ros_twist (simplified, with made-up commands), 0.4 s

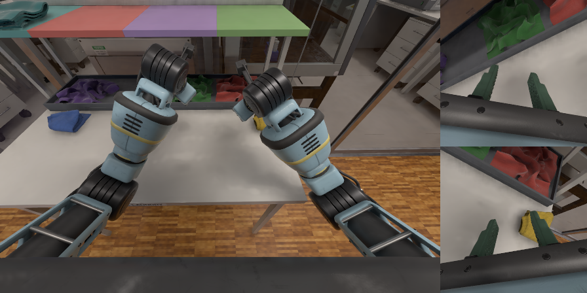R 625 -89 956, 73 1 -68, 45 -75 48, 53. L 663 132 978, 71 12 -70, -40 -74 -54, 50. Base. Head 0 52. Camera 200 0 1274, 62 0 -78, 0 -100 0

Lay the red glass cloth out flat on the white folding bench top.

right_twist: {linear: {x: 0.059, y: -0.008, z: -0.022}, angular: {x: 0.37, y: 0.23, z: -0.41}}
right_gripper: {position: 0.057}
left_twist: {linear: {x: 0.016, y: -0.052, z: -0.042}, angular: {x: -0.46, y: 0.16, z: 0.47}}
left_gripper: {position: 0.050}
cmd_vel: {linear: {x: 0.000, y: 0.000}, angular: {z: 0.000}}
head: {pan: 0.00, tilt: 0.00}
